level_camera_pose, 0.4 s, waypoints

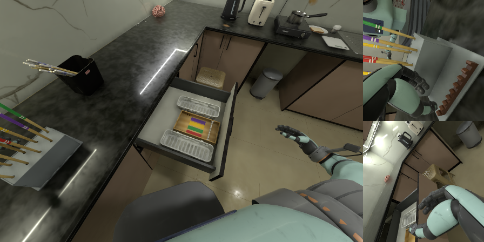R 425 409 230, -91 0 42, 38 43 82, 30, tips 13 18 104, 18 61 105, 3 61 106. L -563 414 164, 15 90 40, -93 0 36, 25, tips 12 -20 105, 18 -58 106, 4 -58 106. Base. Camera 682, 4 84 54, 100 -5 0
R606602307409500542538543582030t500500500i500500500m500500500 L359603291515590540407500536025t500500500i500500500m500500500 B500500500

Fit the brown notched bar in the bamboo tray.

R606602308409500542538543582031i500501500 L359618291515591539407500536025i500501500m500501500
